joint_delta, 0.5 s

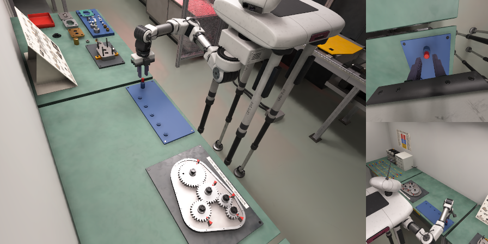R joints 97 99 -76 117 -76 99 -73, 570 -256 90, -1 -1 -100, -100 -9 1, 28. Torso joints 574. Base. Camera 1021 680 832, -45 -53 -72, -84 53 13

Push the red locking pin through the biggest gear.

R503475466514467476499500 B500500500
